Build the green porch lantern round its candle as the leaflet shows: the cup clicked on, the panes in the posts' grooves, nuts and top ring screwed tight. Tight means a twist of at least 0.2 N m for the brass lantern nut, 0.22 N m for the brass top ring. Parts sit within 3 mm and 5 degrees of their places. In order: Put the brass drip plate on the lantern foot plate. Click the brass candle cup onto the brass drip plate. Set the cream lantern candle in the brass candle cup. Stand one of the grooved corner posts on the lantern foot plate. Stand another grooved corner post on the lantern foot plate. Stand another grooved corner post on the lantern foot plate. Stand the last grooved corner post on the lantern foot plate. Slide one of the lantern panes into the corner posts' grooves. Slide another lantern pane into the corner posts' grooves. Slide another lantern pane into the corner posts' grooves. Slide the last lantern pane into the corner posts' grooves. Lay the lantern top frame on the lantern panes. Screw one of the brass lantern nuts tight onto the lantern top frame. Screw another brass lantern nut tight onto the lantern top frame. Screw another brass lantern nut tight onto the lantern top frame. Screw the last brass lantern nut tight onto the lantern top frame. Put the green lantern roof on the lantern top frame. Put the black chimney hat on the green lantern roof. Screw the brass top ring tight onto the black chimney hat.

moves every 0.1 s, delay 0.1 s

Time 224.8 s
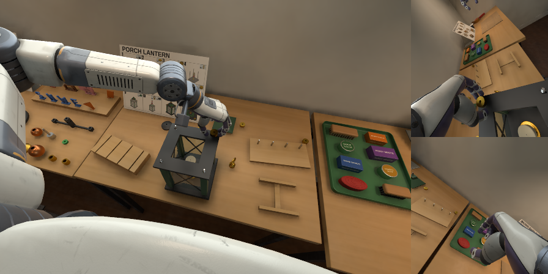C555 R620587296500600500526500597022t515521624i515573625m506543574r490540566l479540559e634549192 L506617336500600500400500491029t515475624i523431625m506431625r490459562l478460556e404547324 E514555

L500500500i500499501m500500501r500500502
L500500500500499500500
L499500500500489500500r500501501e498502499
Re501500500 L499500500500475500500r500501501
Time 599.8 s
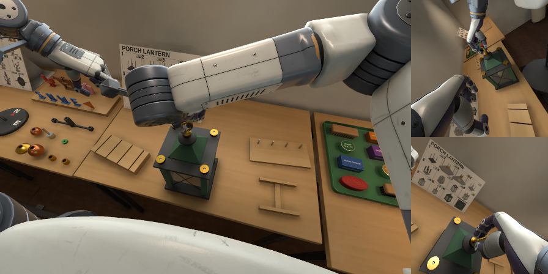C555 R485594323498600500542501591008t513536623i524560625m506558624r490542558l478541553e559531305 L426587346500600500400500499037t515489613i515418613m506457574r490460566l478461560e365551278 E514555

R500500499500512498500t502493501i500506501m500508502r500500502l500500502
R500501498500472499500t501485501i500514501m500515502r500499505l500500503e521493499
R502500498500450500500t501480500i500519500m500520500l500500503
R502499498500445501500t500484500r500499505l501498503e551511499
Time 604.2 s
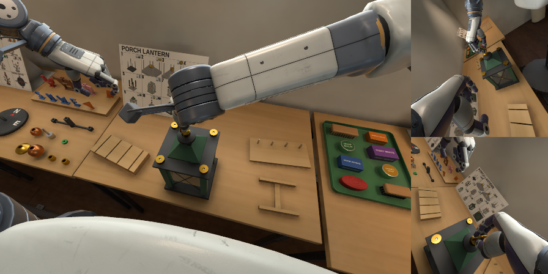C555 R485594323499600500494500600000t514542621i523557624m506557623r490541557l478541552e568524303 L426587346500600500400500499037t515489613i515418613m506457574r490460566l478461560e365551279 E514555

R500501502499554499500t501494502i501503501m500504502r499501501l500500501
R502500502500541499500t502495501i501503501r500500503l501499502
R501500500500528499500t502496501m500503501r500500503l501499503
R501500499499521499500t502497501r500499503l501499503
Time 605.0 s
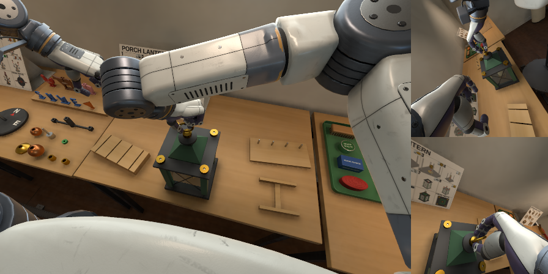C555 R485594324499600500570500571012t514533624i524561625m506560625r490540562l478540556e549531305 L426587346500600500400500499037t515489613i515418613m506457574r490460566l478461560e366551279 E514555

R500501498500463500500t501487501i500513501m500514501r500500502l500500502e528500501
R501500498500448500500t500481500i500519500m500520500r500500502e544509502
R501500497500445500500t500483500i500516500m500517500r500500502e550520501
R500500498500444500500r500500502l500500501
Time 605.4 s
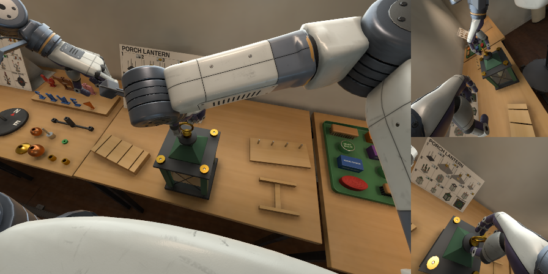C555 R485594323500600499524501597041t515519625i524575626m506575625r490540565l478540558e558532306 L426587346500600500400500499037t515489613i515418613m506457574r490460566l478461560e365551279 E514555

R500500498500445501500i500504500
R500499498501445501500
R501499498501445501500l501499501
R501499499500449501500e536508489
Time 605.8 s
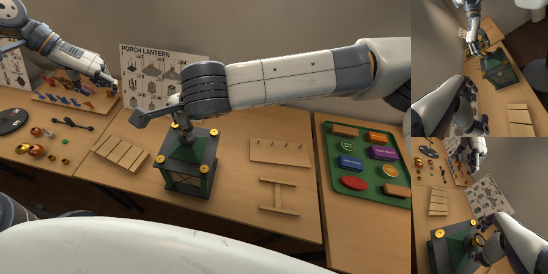C555 R485594322501600500449500586054t515512625i524581626m506581625r490540566l478540559e579538303 L426587346500600500400500499037t515489613i515418613m506457574r490460566l478461560e365551279 E514555

R502499500500454502500
R501500500500457501500
R501500500500458501500
R501500501500458501500
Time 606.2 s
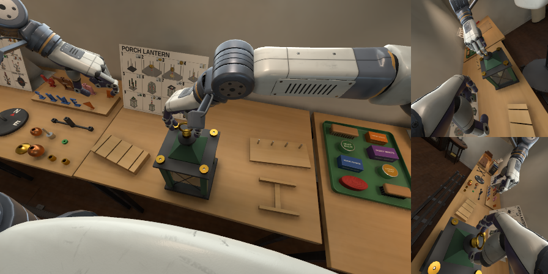C555 R486594321500600500404500529054t515512625i524582626m506581625r490540566l479539560e590544300 L426587346500600500400500499037t515489613i515418613m506457574r490460566l478461560e365551279 E514555

R501500501500455501500e490521505 Le500500499
R501500500500453500500
R501499501500450500500
R501500501500447500500
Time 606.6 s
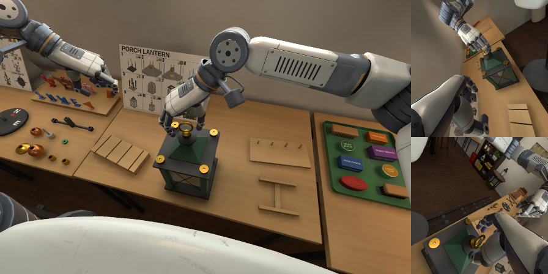C555 R486594322500600500404500473054t515512625i524582626m506581625r490540566l479539560e586551302 L426587346500600500400500499037t515489613i515418613m506457574r490460566l478461560e365551279 E514555

R501500501500445500500e454508512
R501501501500444500500e450490511
R500500501501467500500t500512500i500488500m500488500e472479506
R500500500501510499500e509483499
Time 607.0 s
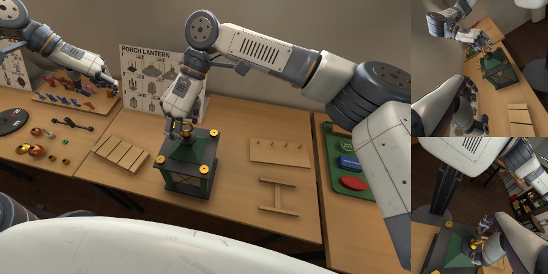C555 R486594322498600499448498414054t515512625i524581626m506581625r490540566l479539560e569554306 L426587346500600500400500499037t515489613i515418613m506457574r490460566l478461560e365550278 E514555

R501500499500542499500t500512500i500487500m500488500
R502500498500553500500t500511500e545488489
R500500499500555500500t500504500i500493500m500495500
R498500499500554500500t501498500m500497500e533467486
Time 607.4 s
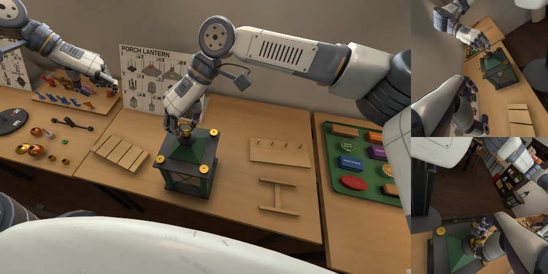C555 R486594322500600500411500454026t513526625i524567626m506568626r490540566l479539560e578548304 L426587346500600500400500499037t515489613i515418613m506457574r490460566l478461560e365550278 E514555

R497499499500540501500t501499500i500500499m500499500e521465488
R498499500500513501500t500499500i500503500m500501500
R500501502500490501500t500499500i500506500m500503500
R500503503500481501500t500497500i500507501m500505500e491517506
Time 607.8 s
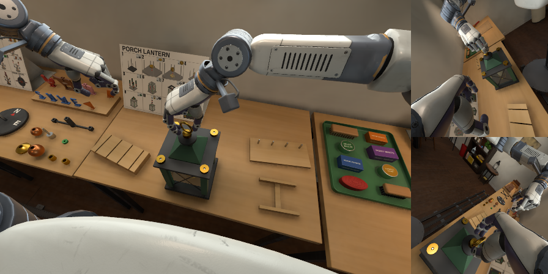C555 R486594322499600500401499488028t513524625i524567626m507568626r490540566l479539560e587540301 L426587346500600500400500499037t515489613i515418613m506457574r490460566l478461560e365551279 E514555

R500503503500483500500t501492500i500511500m500510500
Rt501489499i500513499m500512499
R500501499500497500500
Ri500505500
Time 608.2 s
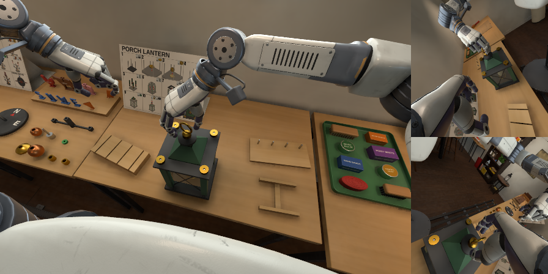C555 R486595322499600500404499473048t514515625i524579625m507579625r490540566l479539560e584543302 L426587346500600500400500499037t515489613i515418613m506457574r490460566l478461560e365551278 E514555

Rt501498500
R500500501
Ri500499500
hold
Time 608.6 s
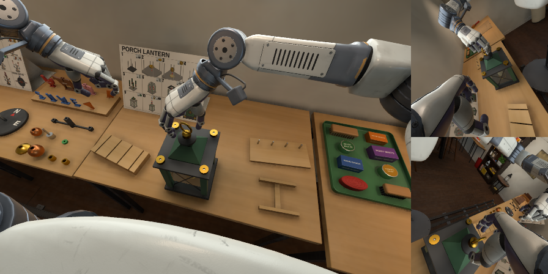C555 R486595323499600500404499473055t515512624i524582626m507581625r490540566l479539560e584544302 L426587346500600500400500499037t515489613i515418613m506457574r490460566l478461560e365551278 E514555

R499499501
R500500501
hold
hold
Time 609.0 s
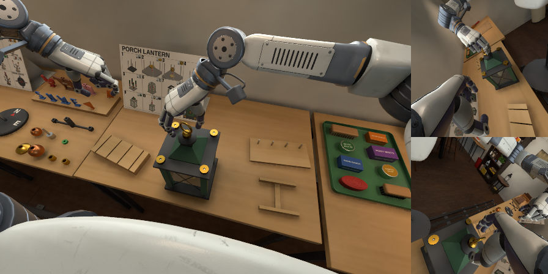C555 R486595323499600500404499473054t515512624i524581626m507581625r490540566l479539560e584544302 L426587346500600500400500499037t515489613i515418613m506457574r490460566l478461560e365551279 E514555

hold
R500500500500500499500
R500500500500497499500
R499500500501481499500
R500501500500467499500t500505500i500495500m500495500e474513509
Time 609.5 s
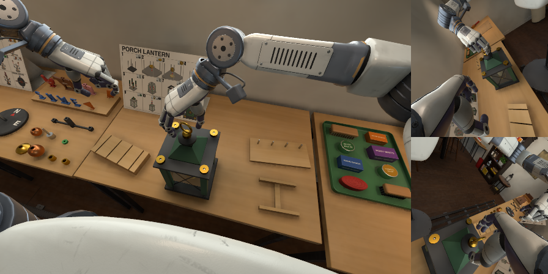C555 R486595323500600500405500469054t515512624i524581626m507581625r490540566l479539560e583544303 L426587346500600500400500499037t515489613i515418613m506457574r490460566l478461560e365551279 E514555

R500507501500473500500
R501513502t500505500i500495500m500495500
R502513500t500504500i500497500m500496500
R502509499t500507499i499496499r500500499l500500499
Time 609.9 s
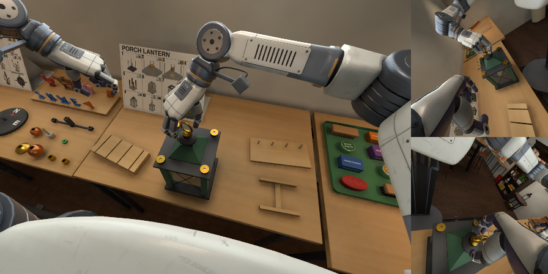C555 R486598323500600500418500442044t515517625i524576626m507576625r490540566l479539560e577549305 L426587346500600500400500499037t515489613i515418613m506457574r490460566l478461560e366551278 E514555

R501504500t500502500i500499500m500499500r500500499l500501500
Rt500507499i500496499m500497499l500500499
Rt500498500i500501500m500500501r500500501l500500501
Rt500498500
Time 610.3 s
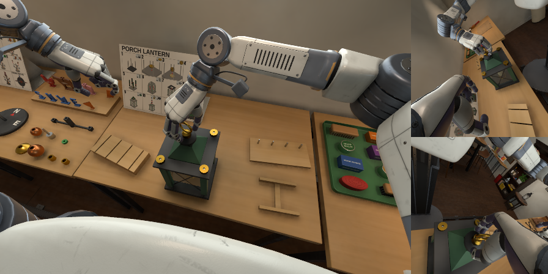C555 R486600323500600500418500442035t515522624i524572625m507573625r490540566l479539559e577550305 L426587346500600500400500499037t515489613i515418613m506457574r490460566l478461560e365551279 E514555

Rm500501501
hold
Rl500500499
R500500499
hold
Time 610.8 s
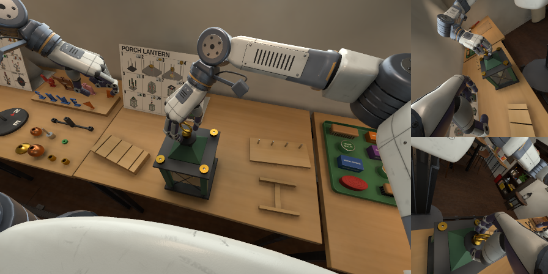C555 R486600323500600500418500443040t515519624i523574625m507574626r490540567l479539560e577550305 L426587346500600500400500499037t515489613i515418613m506457574r490460566l478461560e365551279 E514555

hold
R501500500
hold
hold
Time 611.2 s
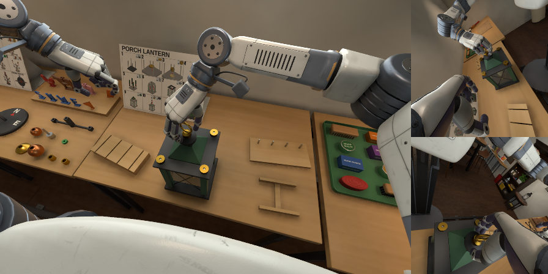C555 R486600323500600501418500443040t515519624i523574625m507574626r490540567l478539559e577550305 L426587346500600500400500499037t515489613i515418613m506457574r490460566l478461560e365551279 E514555

Rt500512500i500489500m500487499
hold
Rt500511500i500489500m500489499
Rt500503500i500496500m500501500
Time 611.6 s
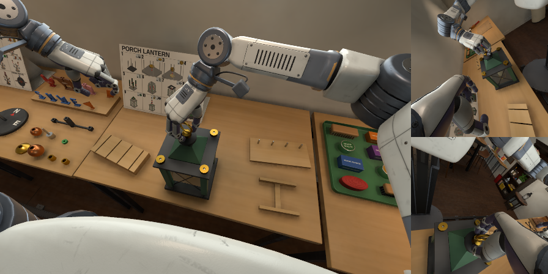C555 R486600323500600500418500443021t515528624i523565625m507565626r490540567l478539559e577550305 L426587346500600500400500499037t515489613i515418613m506457574r490460566l478461560e365551279 E514555

Rt500499499m500498499
Rt501512496i499496498m499492497r500500498
Rt502523492i499490497m499486495r500500497l501500497
Ri499490497
R500499500500504500500t502522493r500500497
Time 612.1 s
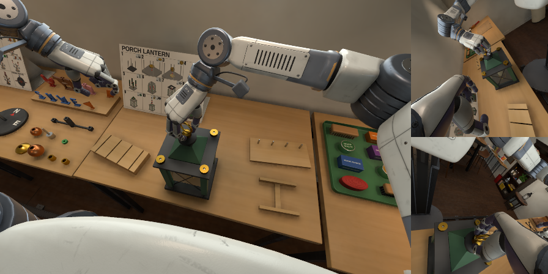C555 R486600323500600500418500442017t515530624i524562625m506564625r490540564l479539558e577550305 L426587346500600500400500499037t515489613i515418613m506457574r490460566l478461560e365551279 E514555

R500499500500511500500r500500497l501501497
R501499500500517500500r500500497
R501499499500519500500t503521493i498492497r500500497e515490495
R501499499500519500500i498491497m499487495r500500497l500500498
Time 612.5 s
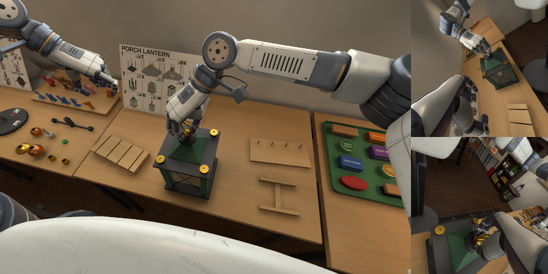C555 R487600323500600500410500457016t514531624i524561625m506564626r490540561l479540554e580549304 L426587346500600500400500499037t515489613i515418613m506457574r490460566l478461560e365551279 E514555

R500499499500519500500t504523491m499486494l500500498
R500499499500519500500t504525490i498489496m500485493r500501497e510483495
R501499500500519500500t504526490l500501498
R501499500500519500500t504525490
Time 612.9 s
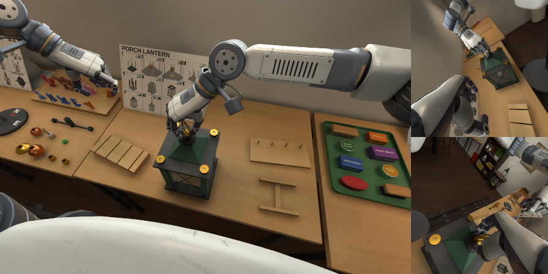C555 R487600323500600500401500487016t514531624i524561625m507564625r490541557l479540552e586542301 L426587346500600500400500499037t515489613i515418613m506457574r490460566l478461560e365551278 E514555

R500499499500519500500m499485494r499501499
R500499499500520500500t504524491i497490496m499486494l500501499
R500499500500520499500
R501499500500515499500t502512496i499495498m500493497
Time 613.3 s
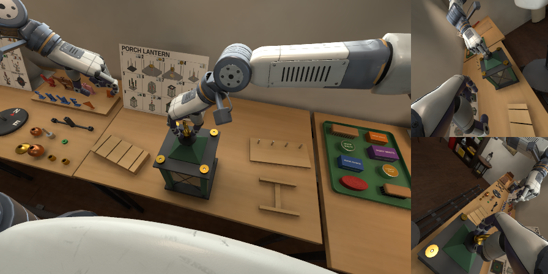C555 R486600323500600500401500514016t514531624i524561625m506564625r490541557l478542551e587534299 L426587346500600500400500499037t515489613i515418613m506457574r490460566l478461560e365551279 E514555

R501500499500508500500t501500500i501500500m500499500r501500500l500499500
Rt500498500i501502500m500502500
R501499500t501496500i500504500m500503500
Rt501492500i500508500m500506499r500499502l501500501
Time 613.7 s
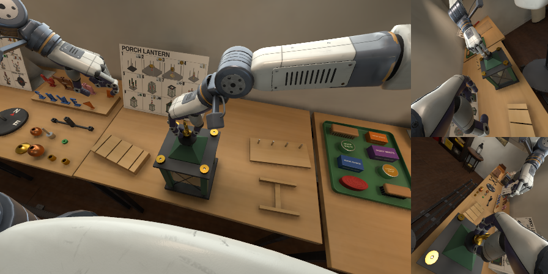C555 R487600323500600500402500521021t513529624i525563625m507567626r491541557l478541551e588532299 L426587346500600500400500499037t515489613i515418613m506457574r490460566l478461560e365551279 E514555

R500500500i499508500m500506499r500497503l501499503
Rt501496500i499507500r499499506l501499507
Ri499502500m500501500
R499500500500491499500m500499500r500500503l500499503
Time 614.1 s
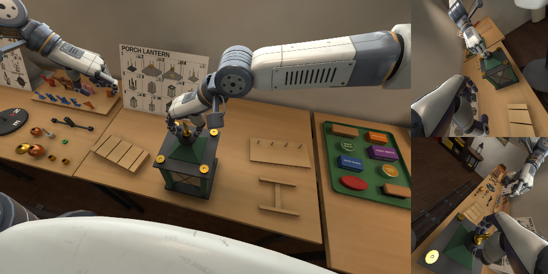C555 R487600323500600500402500521035t515523624i524572625m507573625r490540562l479539557e587531299 L426587346500600500400500499037t515489613i515418613m506457574r490460566l478461560e365551279 E514555

R499500500500475499500r500500502l500500502e502543507
R500500501500463500500r500500502l500500502e496567510
R502501502500455500500i500500501l500500502
R501501502500449500500r500500502
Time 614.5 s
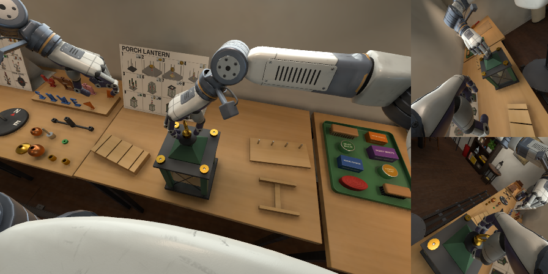C555 R487600323501600500403501475034t515523624i524572625m507572625r490540565l479539559e585552302 L426587346500600500400500499037t515489613i515418613m506457574r490460566l478461560e365551278 E514555

R498500500500460500500
R498499499499480500500
hold
R501500500500500500500t500501501i500496500m500498501r500501500
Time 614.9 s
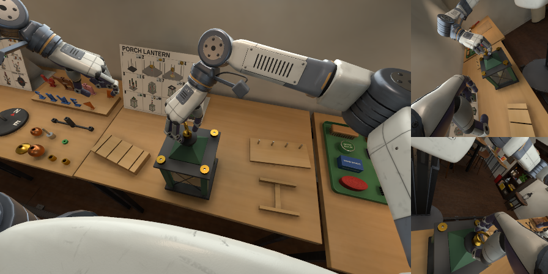C555 R487600323500600500419500442034t515523624i524572626m507572625r490540566l479539559e577556305 L426587346500600500400500499037t515489613i515418613m506457574r490460566l478461560e366551279 E514555

Rt500511501i500488500m500489501
Ri500494499m500489500
Rt500506499i500493499m500494499
Rt500503499
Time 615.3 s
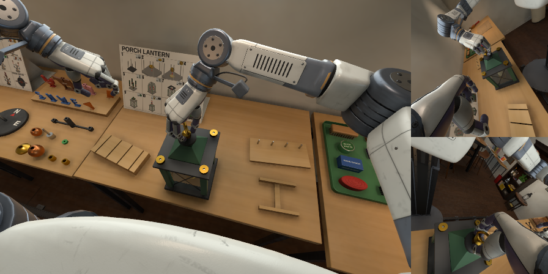C555 R486600323500600500418500442020t515529625i524563625m507565626r490540566l479539559e577556305 L426587346500600500400500499037t515489613i515418613m506457574r490460566l478461560e365551279 E514555

Rt501511496i499494499m499494497r500500499l500500499
Rt502520494i498491498m499490496r500500497l501500497
Rt502525491i498489496m499487495
Rt502521493i499490497m500489496r500500497
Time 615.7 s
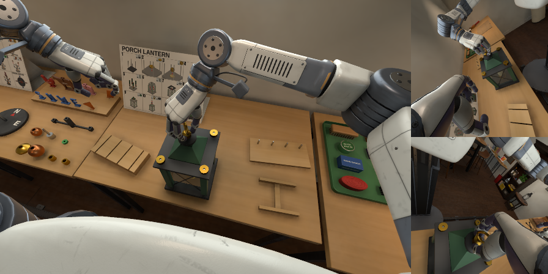C555 R486600323500600500418500442017t515530624i524561625m506564625r490540563l479539557e577556305 L426587346500600500400500499037t515489613i515418613m506457574r490460566l478461560e365551279 E514555

R500499500500505500500t502520494i499491497r500500497l501500498
R500499500500513500500t502519494l500500498
R501499500500518500500t502518494i498493497m499490496r500500497l500500498
R501500500500519500500r500500497l500500498
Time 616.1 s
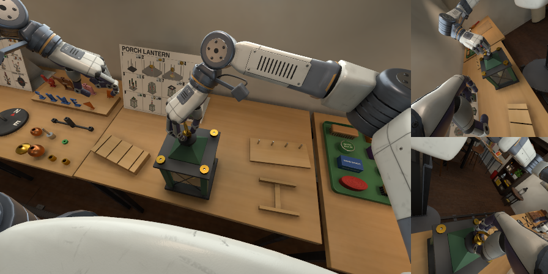C555 R487600323500600500411500455017t513531624i524560625m507565626r490540560l479539555e580556304 L426587346500600500400500499037t515489613i515418613m506457574r490460566l478461560e365551279 E514555

R500500500501519500500t504519494i498492498m499489496l500501498
R500500500501520500500t505521493i498491497m500488495r500501498l500501498
R500500500500520500500t506522493i498490497m500487495e512488496
R500500500500520500500t506521493r499501498l500501499
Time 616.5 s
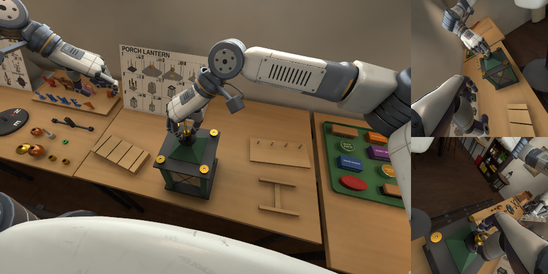C555 R487600323500600500402500478016t512531624i524560625m506565626r490541558l479540553e585554302 L426587346500600500400500499037t515489613i515418613m506457574r490460566l478461560e365551279 E514555

R500500501500519500500i498492497m499487495l500501499
R501500501500519500500t505519493r499501499
R501500501500520500500t504518494i498495498m499488495r500502499l500501499
R500500501500519500500e505482497
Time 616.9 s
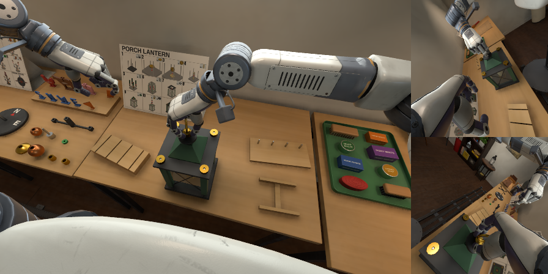C555 R486600323500600500400500509014t515532624i523558624m506565626r490542556l478541551e589547300 L426587346500600500400500499037t515489613i515418613m506457574r490460566l478461560e365551279 E514555

R501500501500514500500
hold
hold
hold
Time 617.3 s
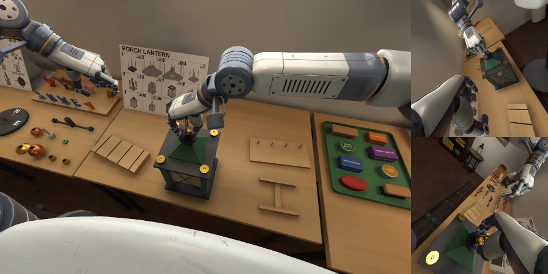C555 R486600322500600500402500521014t514532624i523558624m506565626r490543556l478542551e590544300 L426587346500600500400500499037t515489613i515418613m506457574r490460566l478461560e365551279 E514555

Rt503512496i499497499m500492497
Rt501503500i500499500m500498500
Rt500498500i500502500m500501500
Rt500497500i500504500m500503500
Rt500493499i500508500m500506499r500500501l500500501
Rt500489500i500514500m500511499r500498504l500498504
Ri500514500m500507499r500499503l500499503
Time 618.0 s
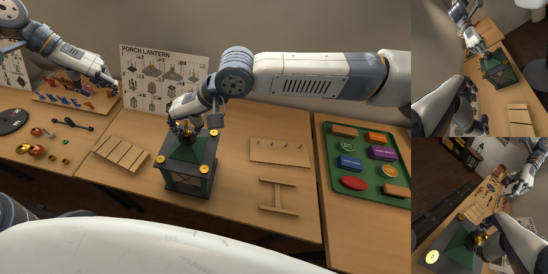C555 R487600323500600500402500521026t514527624i524565625m507570626r490543557l478542551e590543300 L426587346500600500400500499037t515489613i515418613m506457574r490460566l478461560e365551279 E514555

Ri500509501m500503500r500498506l501498505
Rt501498500i500502501m500499500r500500504l501500503
Rr500500504l500500503
Ri500498500r500500502l500500502
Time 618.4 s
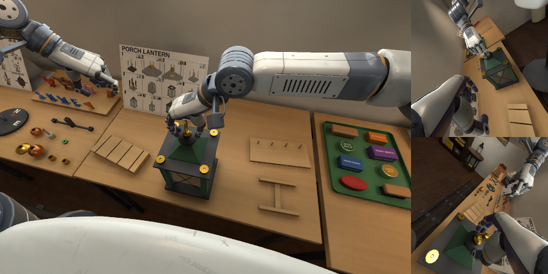C555 R487600323500600500402500521041t515519624i523575626m507575625r490541563l478540557e590543300 L426587346500600500400500499037t515489613i515418613m506457574r490460566l478461560e365551279 E514555

Rr500500502
hold
Rr500499501l501500501
Rr500499501
Rt500502500i500497500m500498500r500499501l501499501
Rt500511500i500488500m500488500
R500501501t500511500i500488500
